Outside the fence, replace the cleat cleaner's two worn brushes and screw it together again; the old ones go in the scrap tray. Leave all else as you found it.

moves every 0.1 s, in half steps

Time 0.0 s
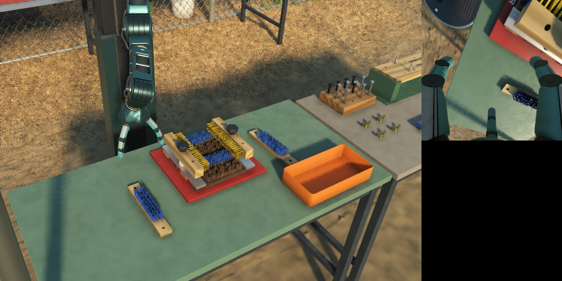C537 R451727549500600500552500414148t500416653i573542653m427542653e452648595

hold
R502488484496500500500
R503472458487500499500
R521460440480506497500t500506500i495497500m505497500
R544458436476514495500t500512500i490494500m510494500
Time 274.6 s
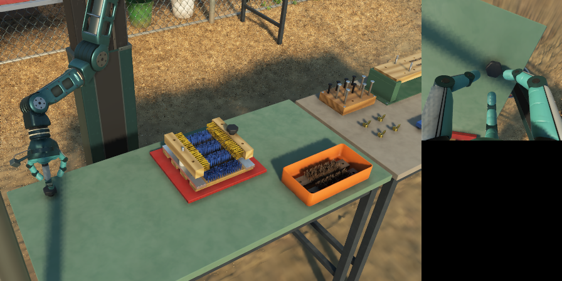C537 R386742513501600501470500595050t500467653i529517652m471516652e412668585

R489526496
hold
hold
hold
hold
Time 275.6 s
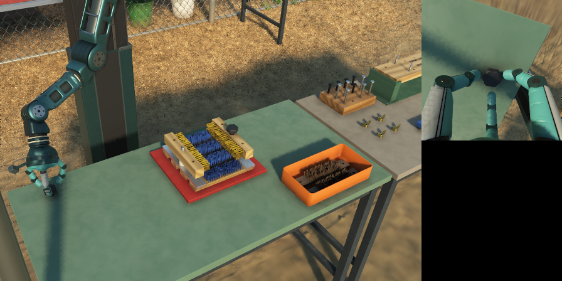C537 R384747513500600500472500596050t500467653i529517652m471516652e411667583

R500526500t500502500i498499500m502499500
R500516500t500507498i491495497m509495497
Rt500504500i497498500m503498500
Rm503498500
Rt500502499i497498499m504498499
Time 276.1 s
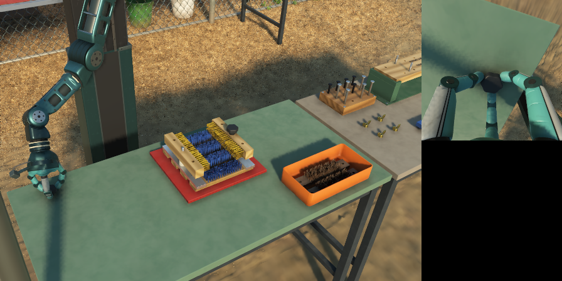C537 R384752512500600500472500596036t500474653i523513652m477513652e409666581

Rt500508496i488493494m512493494
Rt500514493i481489490m519489490
R500484500t500515493
R500454500t500514494
R504424501500498500500
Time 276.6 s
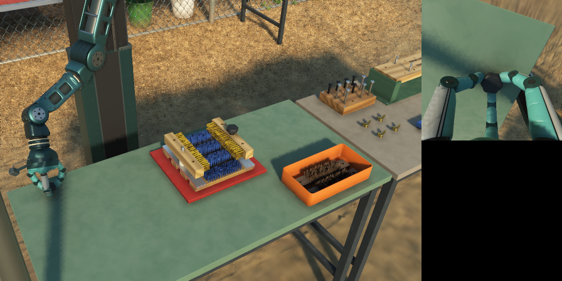C537 R384747512500600500472500596033t500475651i522513651m479512651e411667583

R509406504500496500500
R531412510500484500500
R560434517500466500500
R581460523502452501500
R591480527502448501500
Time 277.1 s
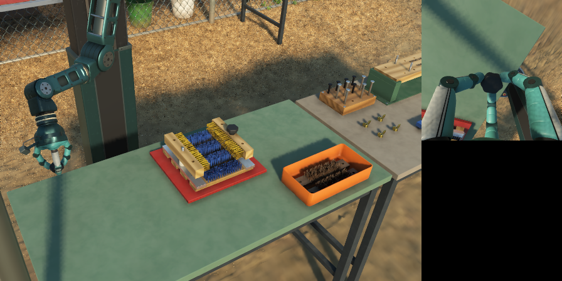C537 R393729515499600499456501590033t500475651i522513651m479512651e417671590

R594490528501446498500
R596492529501446498500
R594490528501446498500
R592492527501446498500
R592492527501446498500
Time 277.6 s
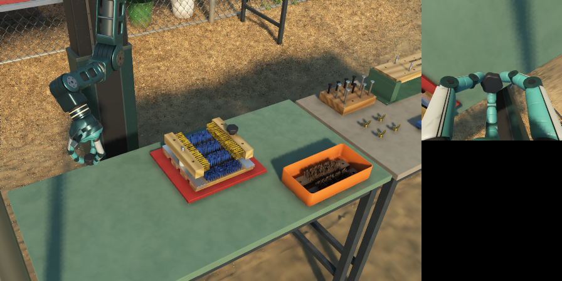C537 R420726524499600499416500554033t500475651i522513651m479512651e424674596

R592490527501446498500
R592490527501446498500
R592492527501446498500
R594492528500448500500
R592490527500448500500
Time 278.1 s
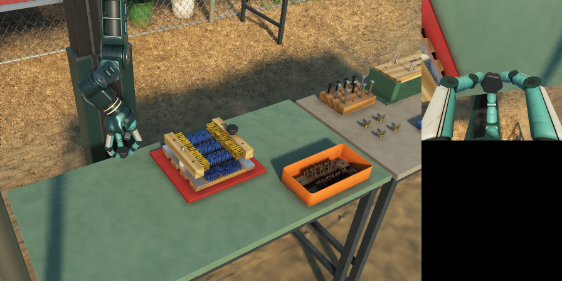C537 R443723530500600499401500511033t500475651i522513651m479512651e430674598

R592490527503446499500
R593490525503446499500
R592492527501446498500
R592490527501448498500
R594490528501448498500
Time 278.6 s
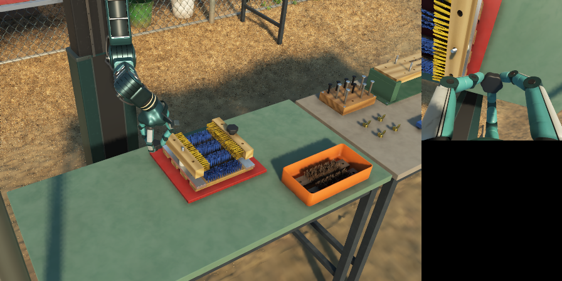C537 R470721538500600500409499458033t500475651i522513651m479512651e437673594

R594490528501446498500
R582496525501452498500
R567504520501462498500
R544506513500474500500
R519502505
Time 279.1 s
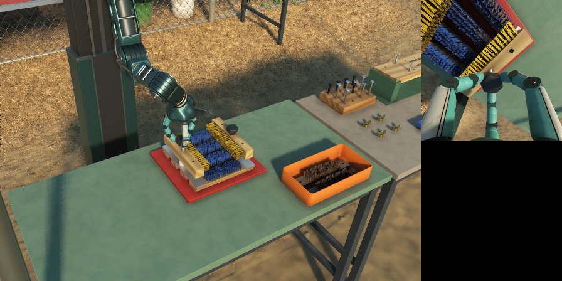C537 R490721544500600500432499427033t500475651i522513651m479512651e446670589

R504500501501498498500
hold
hold
hold
hold
hold
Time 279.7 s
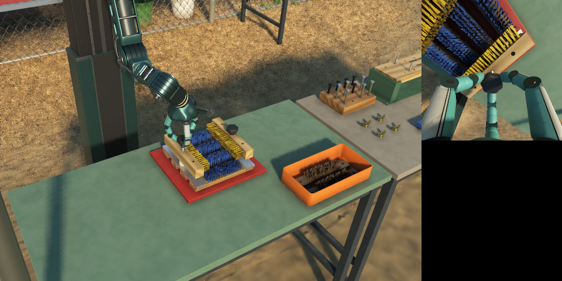C537 R490721545501600500433500426033t500475651i522513651m479512651e446670589

R500508500
R500516500
R500518500
R500516500
R500516500
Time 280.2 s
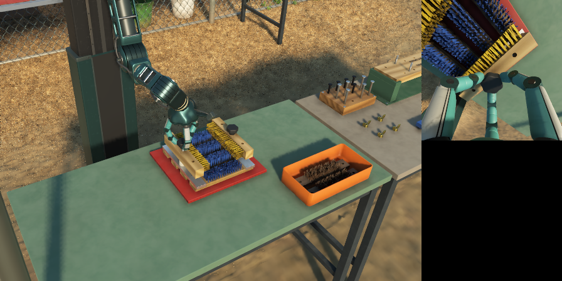C537 R490724545501600500433500426033t500475651i522513651m479512651e446670589

R500516500
R501510498
hold
hold
R503502499499542502500t500516493i479489489m522489489
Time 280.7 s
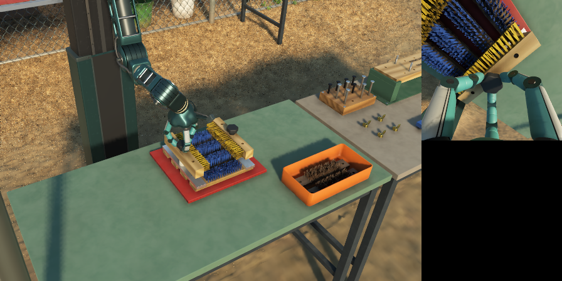C537 R490726545501600500433500426033t500475651i522513651m479512651e446670589

R501502498499586502500t500519491i476487486m525487486
R501502498500604500500i475487486m526486485
R501502498500606500500m526486485
R501502498498608499500m526487485
R500502500498608499500t500515494i481490490m520490490
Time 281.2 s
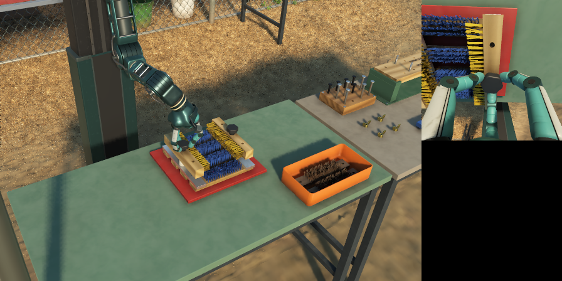C537 R490726545499600501400499504032t500475651i521512651m479512651e440675601

R500502500498608499500t500505498i493496497m507496497
R501502498498592499500t500499500i501500500m499500500
R501502498498520499500t500499500
R500502500500442500500t500498500i501501500m499501500
R501502498500400500500
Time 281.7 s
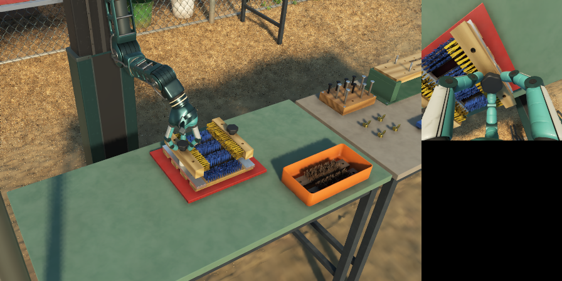C537 R490726545499600500408499539037t500473652i523514651m477513651e438675606

R501500498500388500500
R501498498500386500500
R501498498501386498500t500500501i500500501m500500501
R501500498501386498500t500503501i498499501m503499501
R501500498500396500500m499501501
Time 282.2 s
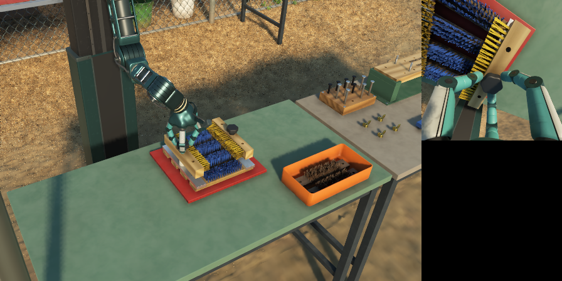C537 R490726545500600500414500450039t500472652i524514652m476514652e444672592

R501500498502470501500t500500501i499500500m501500500
R500500500502556501500t500507497i491495496m510494495
R497500501500604500500t500514494i482490491m521488490
R499498502498614499500i485491493m519489491
R499498502500614500500t500515494i483490492m520489491
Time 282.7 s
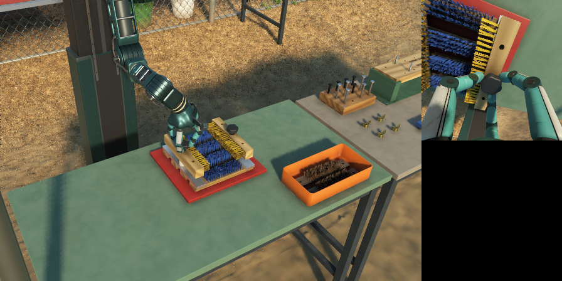C537 R490727544500600500403500477034t500474652i521512651m478513652e441674598

R501498503500614500500t500513494i486492493m516491492
R502498501498612499500t500505499i494497498m506496498
R502498501498604499500t500499500i501500500m499500500
R502496501498538499500t500498500
R502498501498454499500t500498500i501501500m499501500
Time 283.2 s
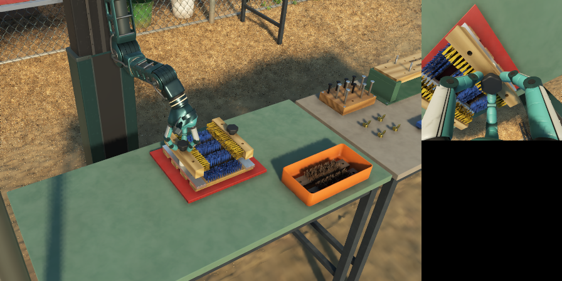C537 R490726544500600501418500557037t500473653i522513652m476514652e437676607

R500500500499404502500t500498500i501501500m498501500
R501500498500390500500m498501500
R501500496500386500500i501500499
R501500498501386498500t500501500i500500501m501500500
R501500498501386498500t500505500i497498501m504498500
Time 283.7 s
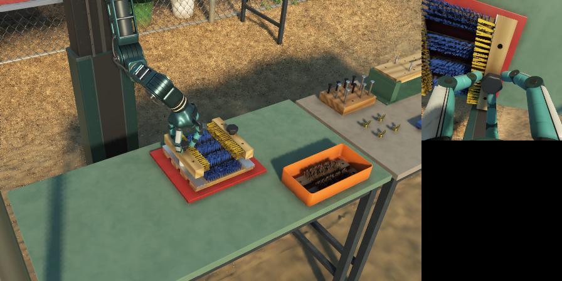C537 R490726545500600500407500463041t500471653i524514652m475514652e442673596

R501500498500390500500
R502498501500454500500t500502499i498499499m502499499
R500500500500542500500t500510496i488493494m513493494
R498500499500598500500t500517492i480488489m522487488
R499498502500612500500t500518492i479488488m524486487
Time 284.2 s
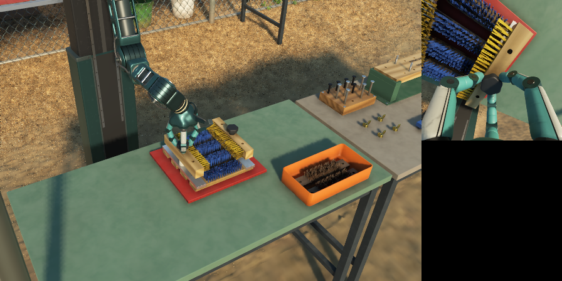C537 R490727544500600500417500444034t500475652i521512652m477513652e443672594

R499498502500614500500i479488488m524486487
R499498502500614500500t500516493i481489490m521488489
R499498502498612499500t500507497i491495496m510494496
R501498503498610499500t500499500i500500501m499500500
R501498503498554499500t500499500i501501500
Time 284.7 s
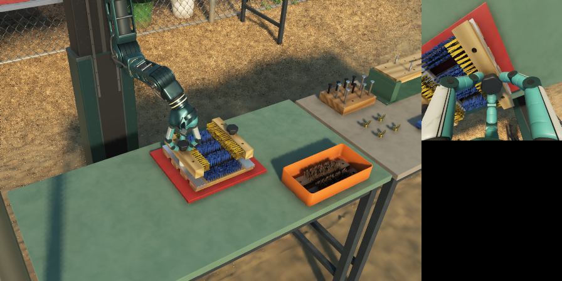C537 R490726544500600501414499552035t500474652i521512652m477513652e437676607

R502498501498468499500t500498500i501501500m499501500
R500500500499410502500t500498500i501501499m498501500
R501500498500390500500
R501500498500386500500t500499500m499500500
R501500498500386500500
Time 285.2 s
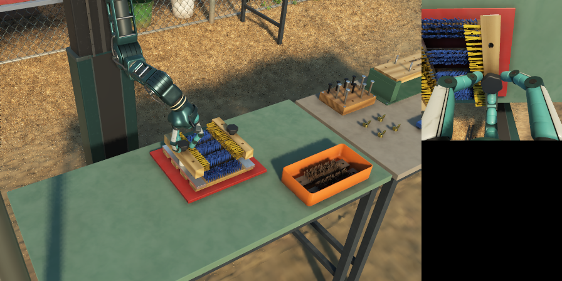C537 R490726545499600500401499487040t500472652i524514652m475515652e440674599

R500500500500386500500t500504500i497498501m504498500
R501500498500386500500
R501498498503412499500m504498500
R500498500502456501500t500503499i495497498m505497498
Rt500512495i485491492m516491492
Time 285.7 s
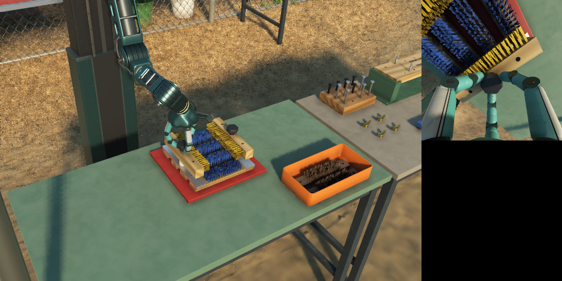C537 R490726544500600500442500419036t500474653i522513653m476514653e447670587

Rt500516493i480489489m521488489
Rt500515494i482490490m519489490
Rt500514494i482490490m519489490
Rt500515494i481489490m520488490
Rt500515493m520488489
Ri481489489m521488489
hold
R498496499t500516492i479488488m522487488
Rt500517492m523486487
R498496499500508500500i478488487
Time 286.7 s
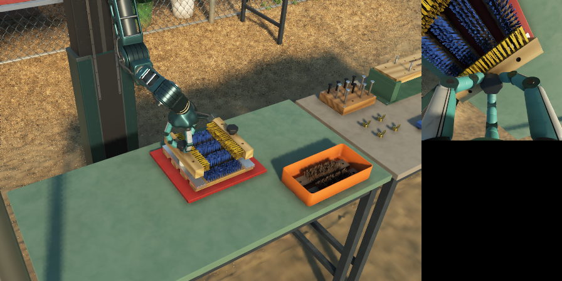C537 R490726544500600500442500418033t500475651i521512652m478513652e447669587

R498496499500546500500t500518492i477487487
R498498499500588500500m524486486
R497496501498610499500
R497496501498614499500
R499498502498614499500
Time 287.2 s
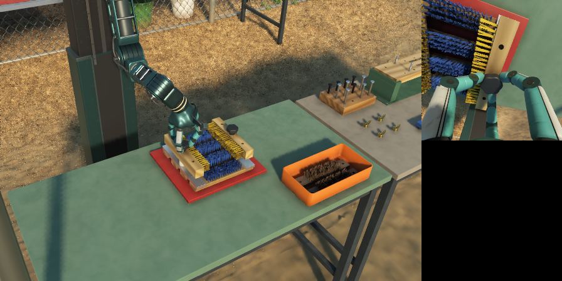C537 R490726544499600500402499479033t500475651i521512651m478513652e441674598

R499498502498614499500t500514494i483490491m518489491
R499496502498610499500t500505498i494497497m507496497
R499496502498600499500t500499500i501500500m499500500
R500496500498530499500t500499500
R500498500500446500500t500498500i501501500m499501500
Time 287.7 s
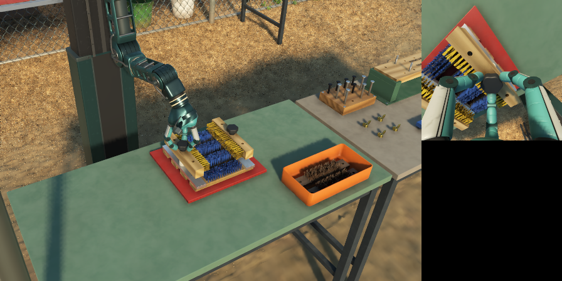C537 R490726544500600500416500555037t500474652i523513652m476514652e437676607

R500500500500400500500m499501500
R500502500500388500500
R500502500500386500500
R501500498500386500500i501501500m501499500
R501498498502386501500t500503500m504498500
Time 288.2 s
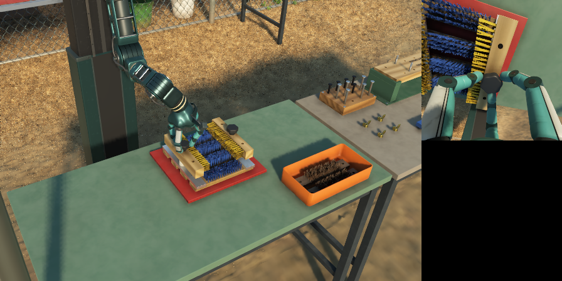C537 R490726545500600499404500471039t500472652i523513652m475514652e442673596

R500498500502392501500
R500500500503460499500t500499500m501500500
R500500500500550500500t500505498i491495497m509495496
R498500499499602502500t500512495i482490492m518490491
R499500502500612500500t500517493i478487489m522487488
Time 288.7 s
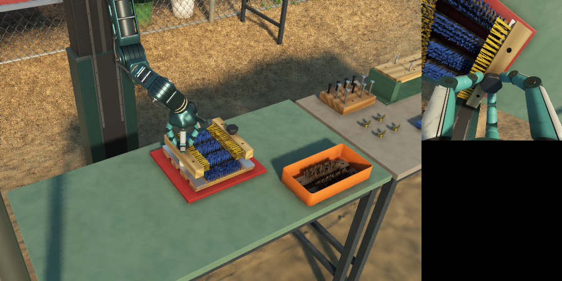C537 R490726544499600500411499455034t500474652i521512651m478513652e443672594

R499500502498614499500t500519492i478487488m524486487
R500500500498614499500t500517493i480489490m521488489
R502500501498612499500t500507497i492495496m509495496
R502498501498606499500t500499500i501500500m499500500
R502498501498546499500t500498500i501501500
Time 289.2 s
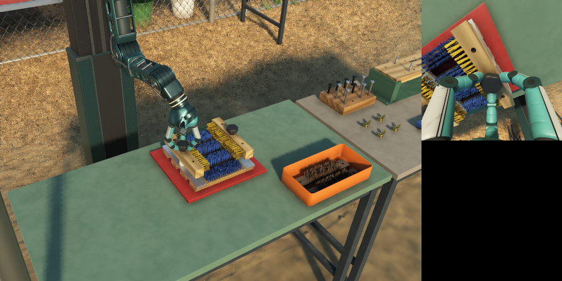C537 R490726545500600500411500545034t500474651i521512651m478513652e437676607

R502500501500460500500t500498500i501501500m499501500
R500500500502406501500
R501500498500390500500t500499500
R501500498500386500500
R501500498500386500500t500498501i502501501
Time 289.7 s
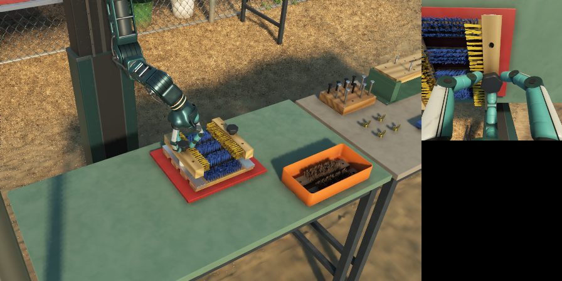C537 R490726545499600500400499495038t500472652i523513652m476514652e440674599

R501500498501386498500t500503501m503498501
R500500500503388499500
R500498500502444501500t500505500m503498500
R501500498500534500500t500504498i493496498m506496497
R499500497499594502500t500511495i484491493m516490491
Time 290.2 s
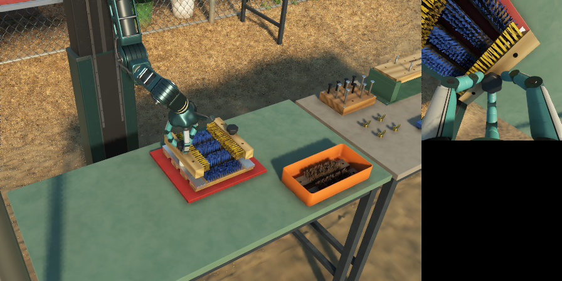C537 R490726545500600500430500428038t500474653i525514652m477513653e445671591

R498500499500612500500t500510496i486492494m515491493
R500500500498614499500t500512495i487493494m516491492
R500498500498614499500t500513495i485491493m517490492
R500498500500612500500t500506498i493496497m508495497
R500498500500610500500t500499500i501500500m499500500
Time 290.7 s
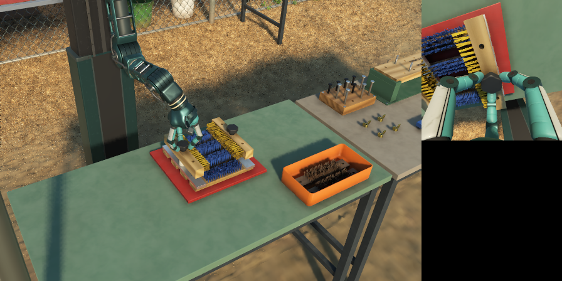C537 R490726545500600501405499532034t500474652i521512651m478513652e438675605

R500498500498562499500
R500498500498478499500t500498500i502501500m499501500
R500500500500414500500t500498500m499501500
R501502498502390501500t500498500i501501500
R501502498500386500500
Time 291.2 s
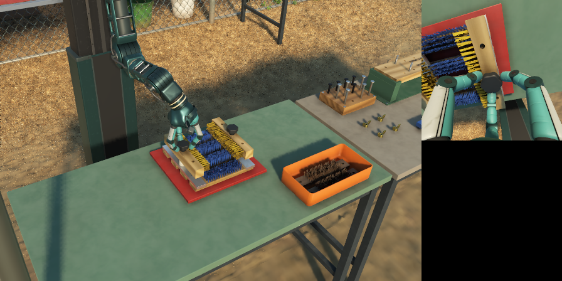C537 R490726545500600500402500520039t500471652i524514652m476514653e439675602

R501500498500386500500i501501500m498501500
R500498500500386500500t500504501i497498501m504498500
R500498500502386501500
R500500500503408499500t500505500
R501500498503452499500t500507497i492496496m508495496
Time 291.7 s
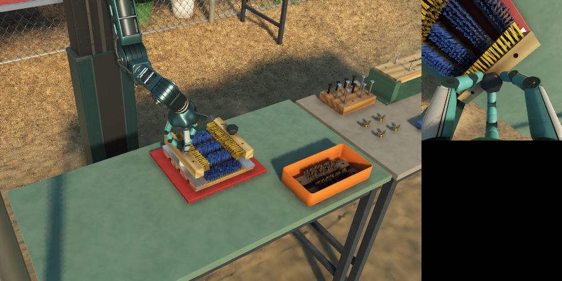C537 R490726544500600500437500422036t500473653i523513653m477513653e446670588

R500500500t500513494i483490491m517490491
Rt500514493i483490490m518489490
R500498500500500500500t500513494i485491492m516491491
R500498500500520500500i484491492m517490491
R500498500499564502500t500515494i482489491m519489490
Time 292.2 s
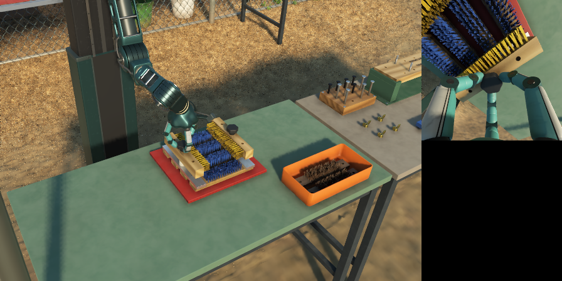C537 R490726544500600500438500421033t500474652i521512652m479512652e447670588

R500498500499600502500t500517493i480488489m521488489
R500498500498612499500m522488488
R500498500498614499500
R500498500498614499500
R500498500498612499500t500509497i488493495m512493495
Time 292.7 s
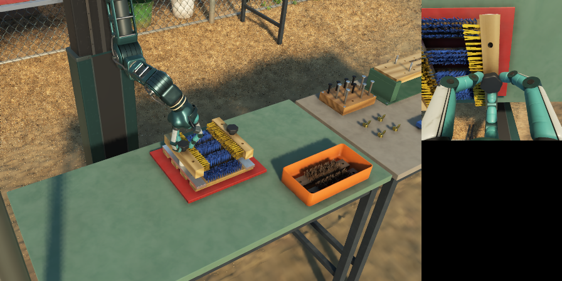C537 R490726545499600500400499498033t500475652i521512651m479512652e439675602

R500498500498610499500t500501500i499499500m501499500
R503498499498576499500t500499500i501500500m499500500
R503498499500494500500t500499500i501501500m499501500
R500500500502424501500t500498499i501501499m499501499
R498502499500394500500i501501499
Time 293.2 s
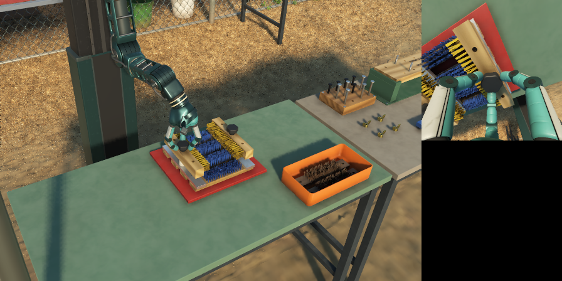C537 R490726545499600500406499534038t500472652i523513652m477514652e438675605

R501500498501386498500t500498500
R503500499501386498500t500499500
R500500500500386500500t500502501i498499501m502499501
R500500500502386501500t500504501m499501501
R500498500502414501500
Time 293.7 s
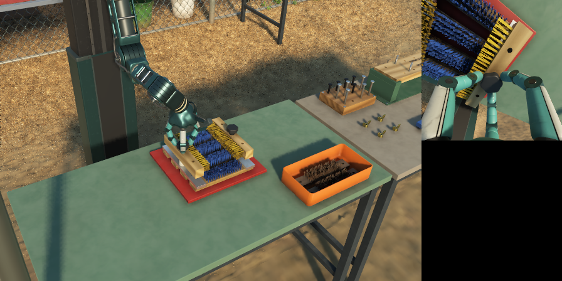C537 R490726545500600499423500436038t500472653i523513652m476514652e445671591

R501498498502498501500t500502499i498499499m503498499
R498500499500574500500t500510495i488493494m514492494
R497500501500608500500t500516492i481489490m522487489
R499498502500614500500t500518491i479488488m524486487
R499498502500614500500t500520491i477487487m525485486
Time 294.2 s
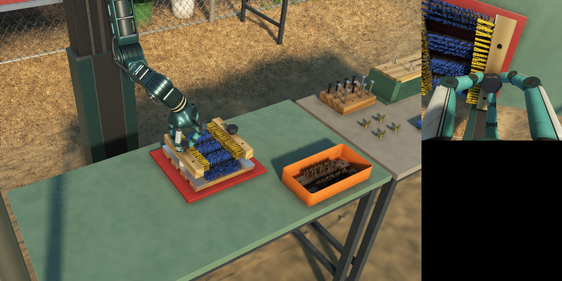C537 R490726544499600501402499482033t500474652i520512651m478513652e441674598

R501498503498614499500t500513495i485491493m517490492
R501498503498612499500t500503499i497498499m504498499
R502498501498590499500t500499500i501500500m499500500
R502498501498512499500t500498500i501501500m499501500
R502500501498436499500t500498500i502501500m498501500
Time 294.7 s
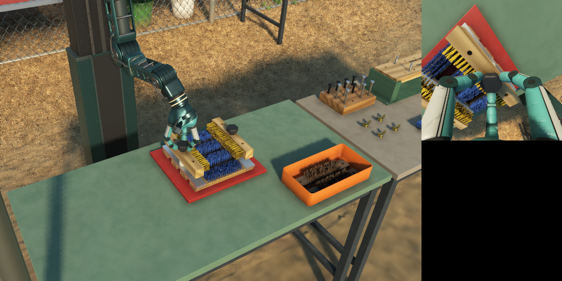C537 R490726545500600501415500553037t500472652i522513652m477513652e437676607

R501500498500396500500
R501500498500388500500m499501500
R501500498500386500500
R501500498500386500500t500502500i499500501m502499500
R501498498500386500500t500504500i497498501m504498500
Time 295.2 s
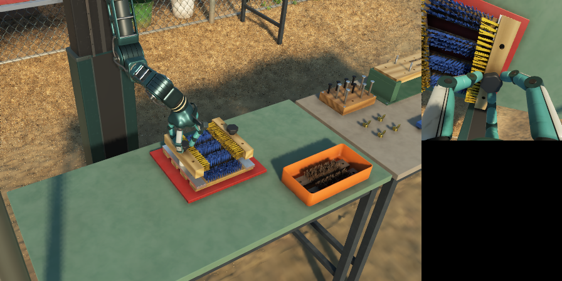C537 R490726544499600500410499457039t500472652i523514652m476514652e443673595

R502498501501402498500
R500500500502478501500t500503499i496498498m504498498
R498500499502562501500t500510496i485492493m515491493
R498500499500606500500t500515493i480488488m522488488
R499500502498614499500t500516493
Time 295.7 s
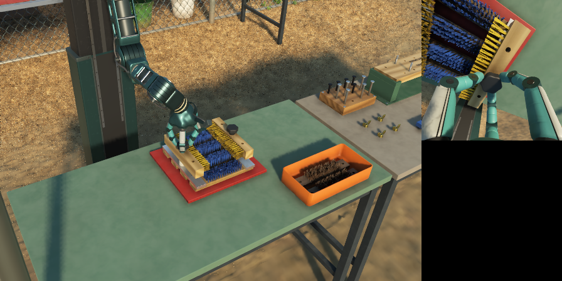C537 R490726544500600500409500459033t500474652i521512652m478513652e443673595

R499500502498614499500t500517492i478488488m523487487
R500498500500614500500t500513494i483490491m518490491
R500498500500612500500t500504499i494497498m506496498
R500498500498602499500t500499500i501500500m499500500
R502498501496530499500t500498500i501501500
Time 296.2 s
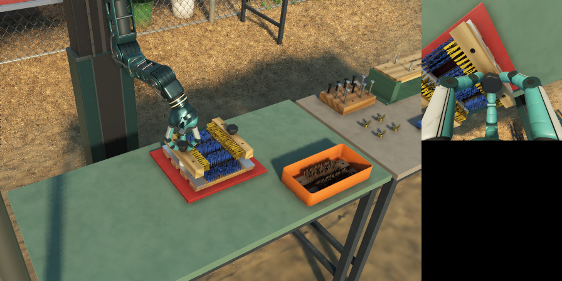C537 R490726544500600501416499555035t500474652i522512652m477513652e437676607

R502500501498446499500t500498500i501501500m499501500
R500500500500400500500t500498500i501500500m499501500
R501500498500388500500
R501500498500386500500
R501500498500386500500i499500500m501499500
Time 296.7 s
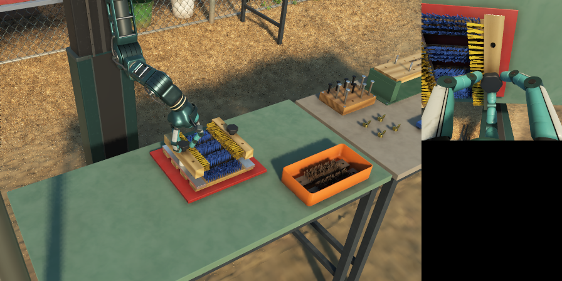C537 R490726545500600500402500481039t500471652i523514652m476514652e441674599

R501500498502386501500t500503500i497498500m504498500
R500498500502390501500
R500498500503424499500t500503501
R500500500503468499500t500501499i496498498m504498498
R500500500500494500500t500510496i485492493m515492493
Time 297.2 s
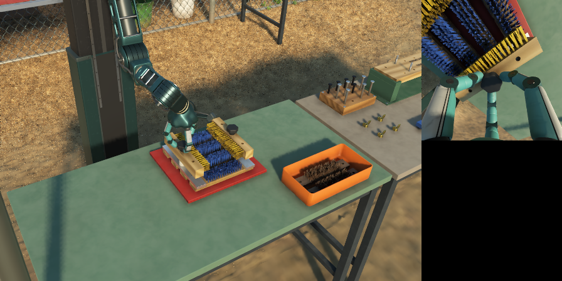C537 R490726544500600501442501418036t500473652i522513653m478513653e447669587

Rt500517492i477486487m523487487
R502500501500504500500t500520491i474485484m526485484
R500500500499538502500m526485485
R500500500499582502500i475485485
R500500500500608500500
